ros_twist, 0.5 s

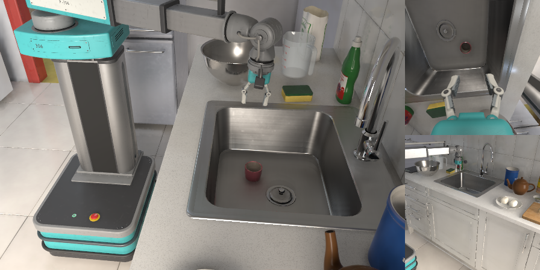R 394 722 1026, 2 -8 -100, 0 -100 8, 47. Camera 1299 672 1537, -81 -9 -57, -10 99 -1

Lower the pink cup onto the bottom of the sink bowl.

twist: {linear: {x: 0.000, y: -0.186, z: 0.000}, angular: {x: 0.01, y: 0.00, z: 0.00}}
gripper: {position: 0.069}
